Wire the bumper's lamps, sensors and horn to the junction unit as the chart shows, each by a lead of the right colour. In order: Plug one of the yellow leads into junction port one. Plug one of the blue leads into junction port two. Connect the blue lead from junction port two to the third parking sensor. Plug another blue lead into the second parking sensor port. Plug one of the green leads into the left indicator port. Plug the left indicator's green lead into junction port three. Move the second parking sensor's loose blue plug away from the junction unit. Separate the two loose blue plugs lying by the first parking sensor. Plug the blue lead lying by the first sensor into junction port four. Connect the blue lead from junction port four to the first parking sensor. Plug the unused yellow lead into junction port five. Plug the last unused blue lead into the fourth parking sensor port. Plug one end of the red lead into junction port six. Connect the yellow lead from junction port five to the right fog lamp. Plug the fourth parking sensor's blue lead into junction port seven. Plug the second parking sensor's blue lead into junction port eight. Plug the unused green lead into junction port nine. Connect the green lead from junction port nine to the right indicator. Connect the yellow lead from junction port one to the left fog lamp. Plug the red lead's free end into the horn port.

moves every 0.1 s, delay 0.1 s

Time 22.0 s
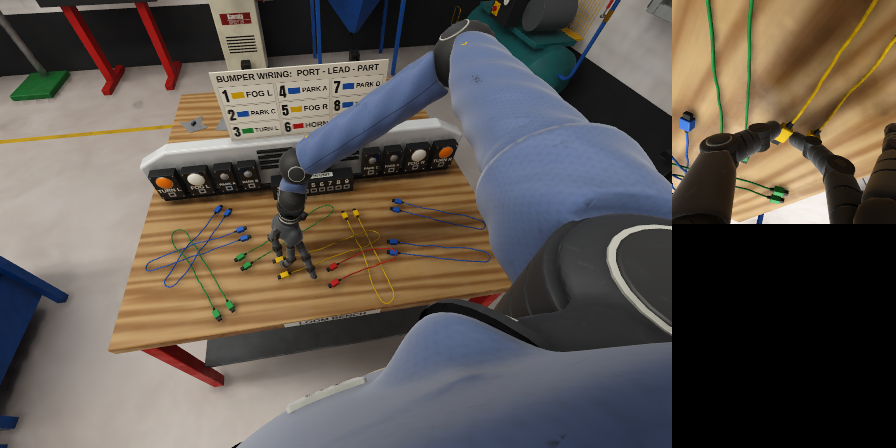C553 R456709378478597489574510434065t500484676i515626655m485517680e563563403 E470553

R499494499m500493498
Rt500504499m500493499
Rt500508496m500493499
R500499500500501500500
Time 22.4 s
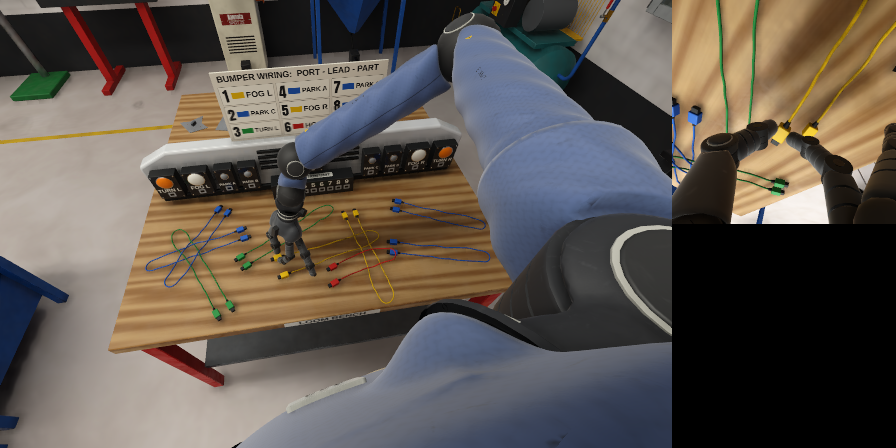C553 R455706378478597489574510434067t500480679i515626655m485514680e563561403 E470553

R500498504500506500500
R500497510501513500500t500503498
R500496517502522500500t500504498e509501499
R501495521502528500500t500505497
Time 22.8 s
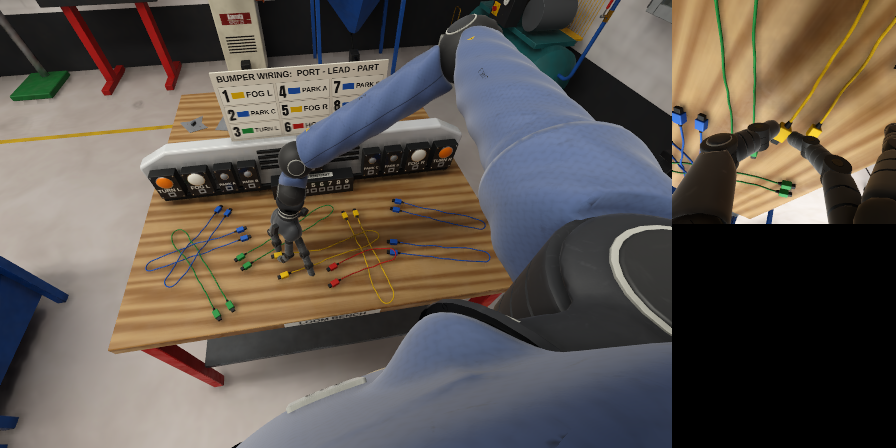C553 R456706380477597492568510427065t500483677i515626655m485515681e565561403 E470553

R500495523502531499500t500507497
R500495524502531499500t500508497
R499495525502532500500t500509497
R500496525502532499500e495505500
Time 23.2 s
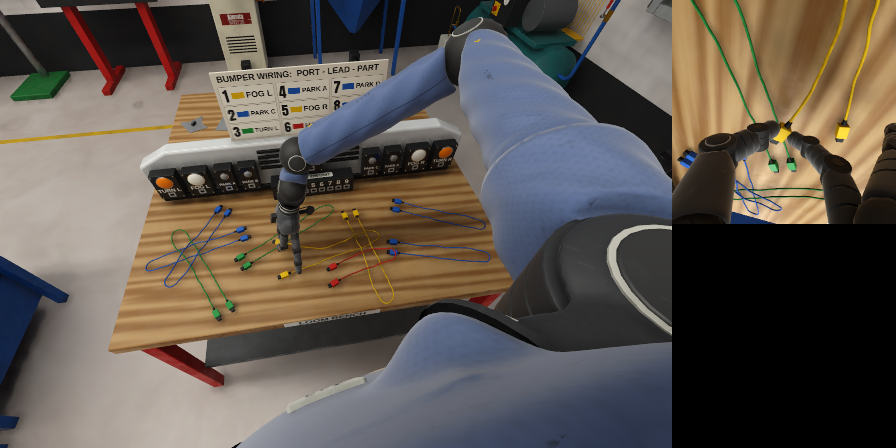C553 R455704391477597504530511405065t500483676i515626655m485515681e567563402 E470553

R499496525502532499500e489503501
R498496526502532499500e486504501
R499497525502532498500e483504502
R499498525501532498500e481504502
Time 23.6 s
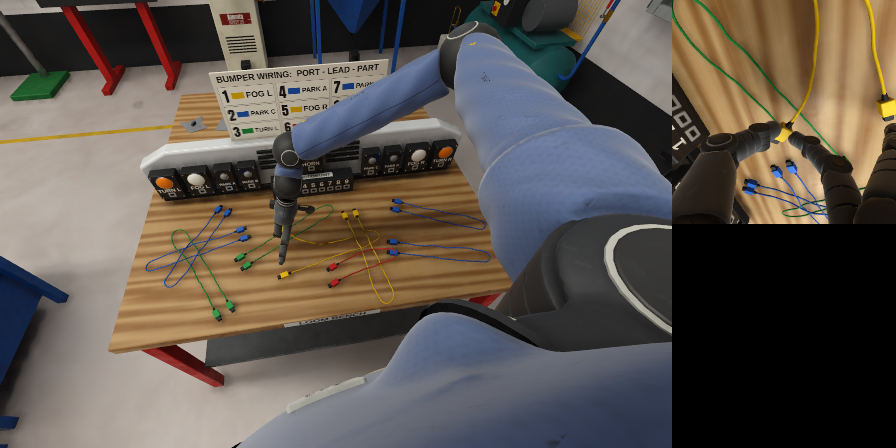C553 R456703403483597516484513402064t500485676i515626655m485517682e564564403 E470553

R499498525501532498500
R498498526501532498500
R498499526501531498500
R498501525501528497500
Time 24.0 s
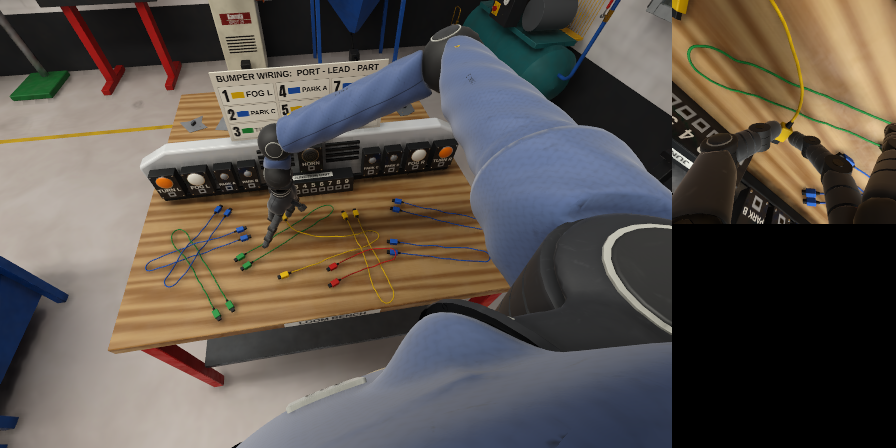C553 R456703415494597522441515421064t500485676i515626655m485517682e556566403 E470553

R498505526501521498500
R496509526501513499500e481507499
R497512525501506499500
R496511521
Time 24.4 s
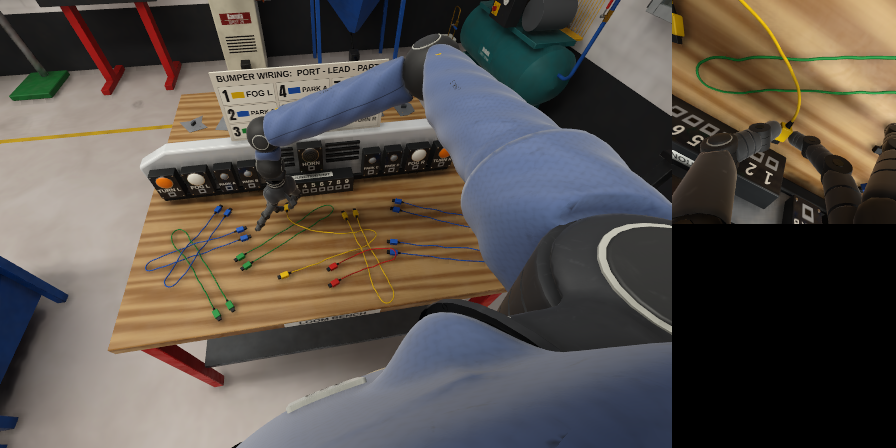C553 R455705426504597523419516444064t500485676i515626655m485517682e548570403 E470553

R498507512
hold
hold
hold
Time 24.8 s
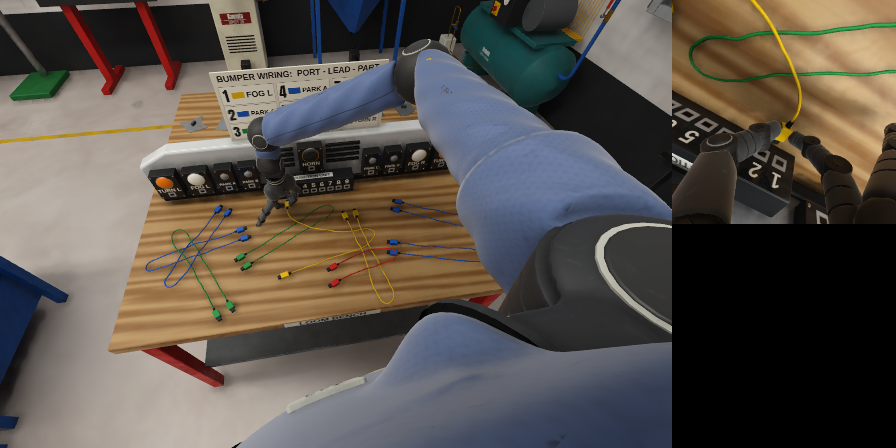C553 R454709432505597523418517445064t500485676i515626655m485517682e545572402 E470553

hold
hold
hold
hold
hold
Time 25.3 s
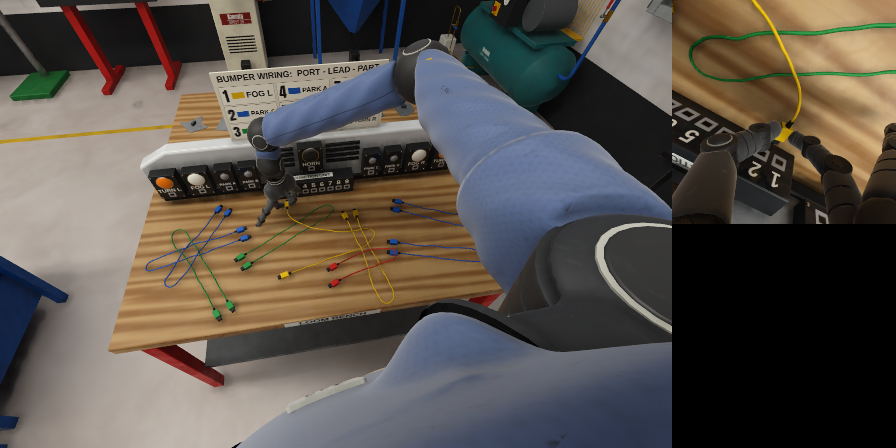C553 R454709433505597524419517445064t500485676i515626655m485517682e545572402 E470553

hold
hold
hold
hold
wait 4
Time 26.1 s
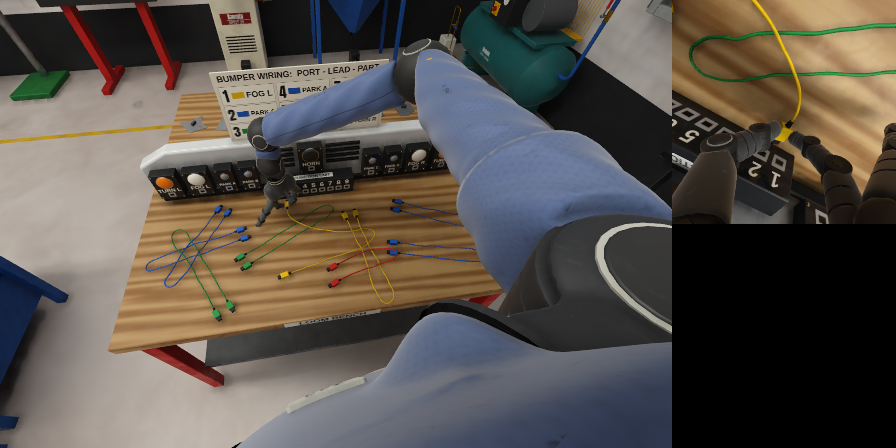C553 R454709433505597524419517445064t500485676i515626655m485517682e545572402 E470553

hold
hold
R499498500499499503500
R497498502499498507500
R497498504499497509500
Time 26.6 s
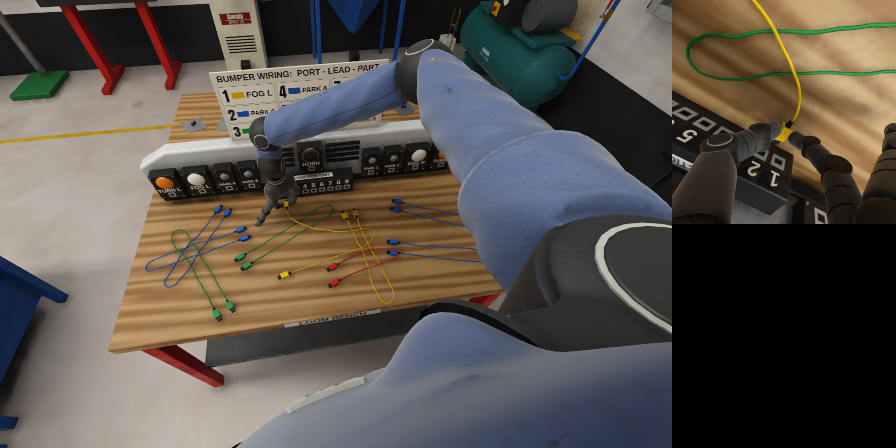C553 R454709433502597523419514444064t500485676i515626655m485517682e546572402 E470553

R497498504499497509500
R497498504499497510500
R496499503499497510500
R497499503499497510500
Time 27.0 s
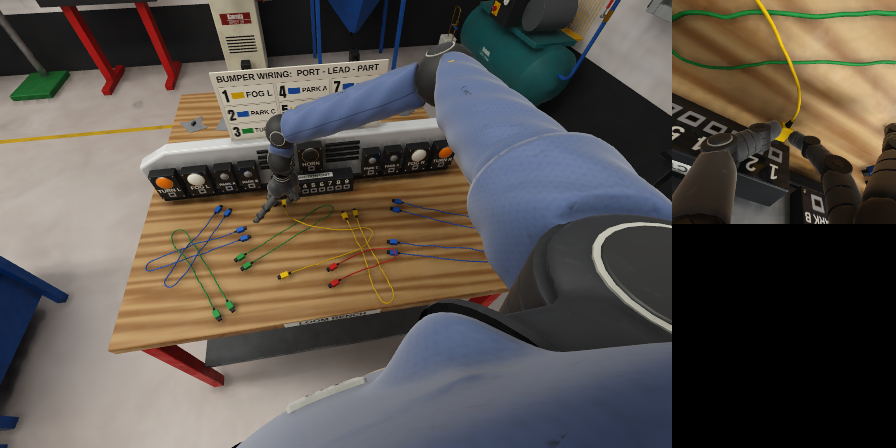C553 R452709435488597521420503440063t500485676i515626655m485517682e556573402 E470553

R496498503499497509500
R497498504499497509500
R496498504499497509500
R498498506499498507500
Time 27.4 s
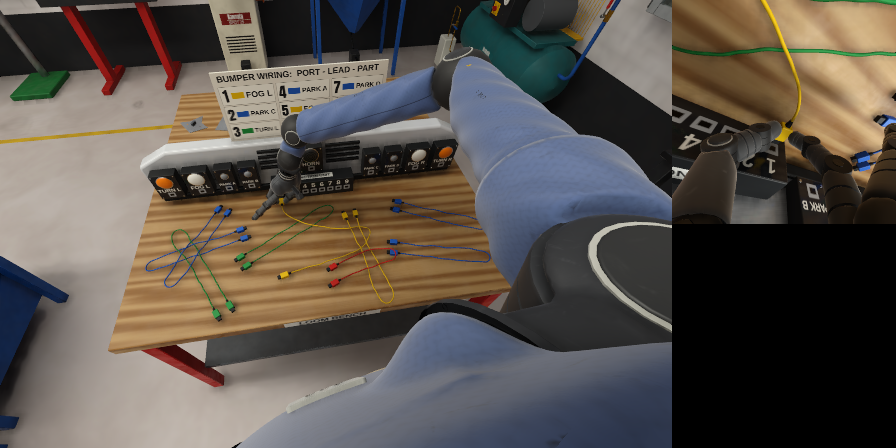C553 R449709437475595518423492437063t500485676i515626655m485517682e565575401 E470553

R498498507
hold
hold
hold
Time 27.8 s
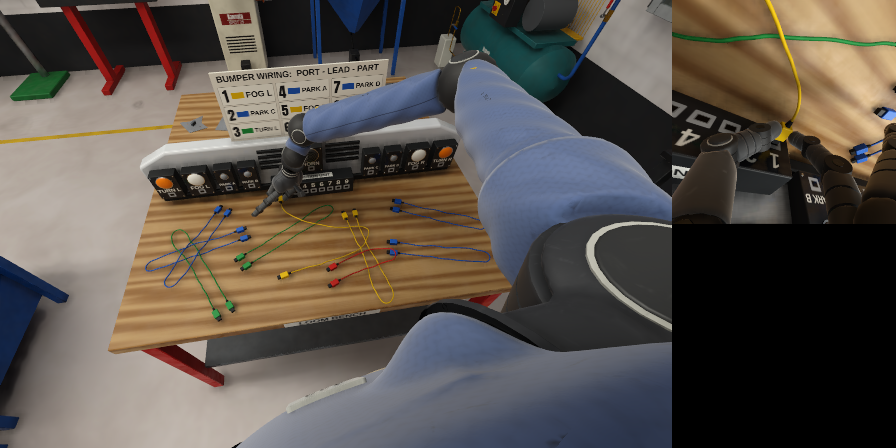C553 R448709439470594517424488436063t500485676i515626655m485517682e568576400 E470553

hold
hold
hold
hold
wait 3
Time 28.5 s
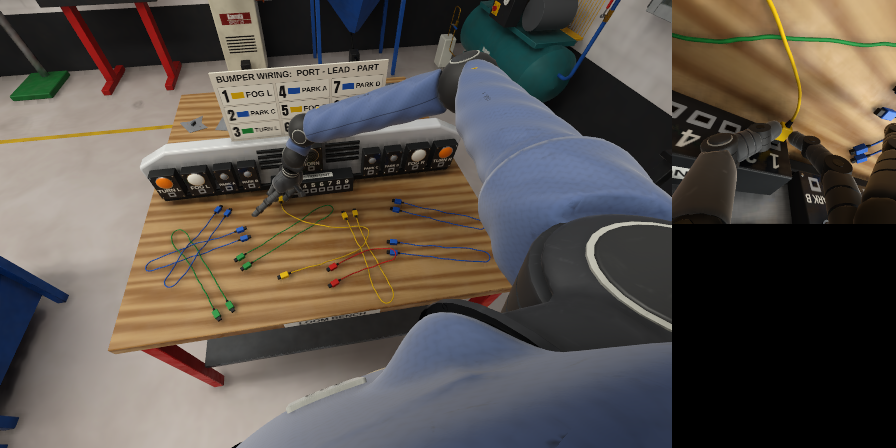C553 R449709439470594517424488436063t500486676i515626655m485517682e568576400 E470553

hold
hold
hold
hold
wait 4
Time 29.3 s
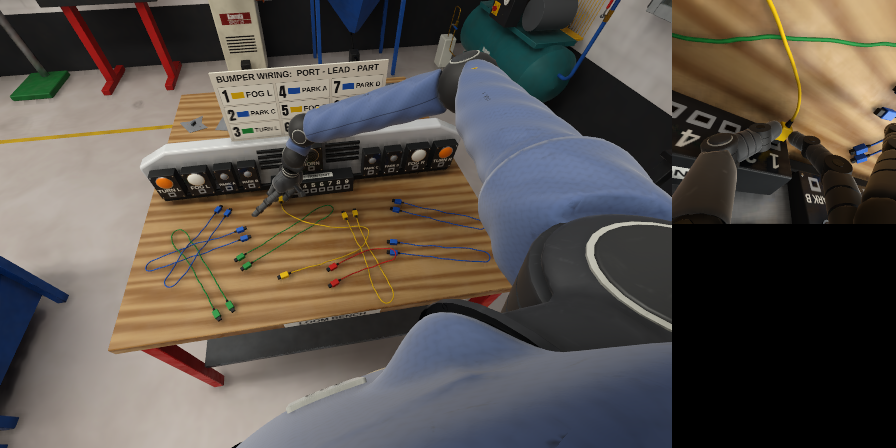C553 R449709439470594517424488436063t500486676i515626655m485517682e568576400 E470553

hold
hold
Rt500495502
hold
